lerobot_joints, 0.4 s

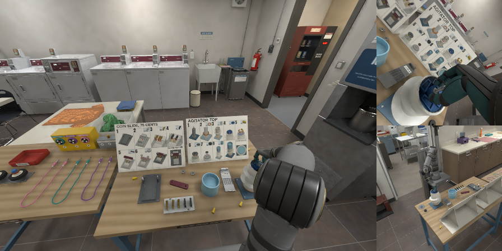R joints 7 13 -42 108 54 50 -83, 427 -238 197, 1 1 -100, 100 9 1, 21, tips 13 20 104, 18 52 105, 4 54 105. Torso joints 527. Base. Camera 27 149 719, 83 -9 -56, -11 -99 0
{"j1.pos": 7.1, "j2.pos": 13.4, "j3.pos": -42.1, "j4.pos": 108.0, "j5.pos": 53.5, "j6.pos": 49.5, "j7.pos": -83.1, "grip.pos": 26, "thumb_x.pos": 12.7, "thumb_y.pos": 19.9, "thumb_z.pos": 104.5, "index_x.pos": 17.5, "index_y.pos": 52.1, "index_z.pos": 105.1, "middle_x.pos": 4.0, "middle_y.pos": 54.4, "middle_z.pos": 105.1, "t1.pos": 527.4, "forward.pos": 0.0, "left.pos": 0.0, "turn_left.pos": 0.0}

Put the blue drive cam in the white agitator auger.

{"j1.pos": 7.1, "j2.pos": 13.5, "j3.pos": -42.0, "j4.pos": 107.9, "j5.pos": 53.4, "j6.pos": 49.6, "j7.pos": -82.9, "grip.pos": 30, "thumb_x.pos": 12.6, "thumb_y.pos": 17.8, "thumb_z.pos": 104.8, "index_x.pos": 17.9, "index_y.pos": 54.4, "index_z.pos": 105.3, "middle_x.pos": 3.9, "middle_y.pos": 56.6, "middle_z.pos": 105.5, "t1.pos": 527.1, "forward.pos": 0.1, "left.pos": 0.0, "turn_left.pos": 0.0}
